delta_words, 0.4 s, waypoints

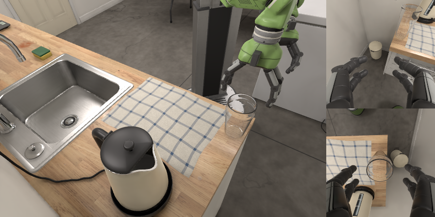R 202 414 421, -8 99 -11, 81 0 -59, 110, tips 18 -63 147, 18 63 147, -18 63 147, -18 -63 147. L 377 489 609, -21 65 -73, -96 0 28, 60, tips 18 38 146, 18 -38 147, -18 -38 147, -18 38 147. Camera 1511, -6 74 67, 100 9 0

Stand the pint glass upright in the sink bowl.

R left 14 down 75 near 13 cw 1 open 1t500499500i500500501m500500501r500500500 L left 1 up 1 open 1t500501500i500500500m500500500r500500500
